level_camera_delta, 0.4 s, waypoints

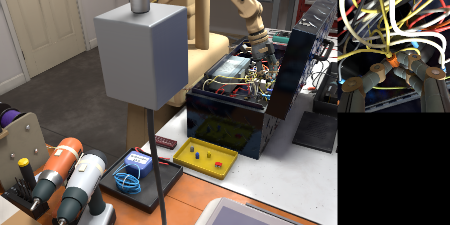R 305 501 958, 32 93 -18, 78 -15 61, 1, tips 0 -8 122, 10 9 124, -10 6 122. Camera 647, -3 54 84, 100 5 0

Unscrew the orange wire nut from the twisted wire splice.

R500500498528499483499t500504499i500495498m500498499
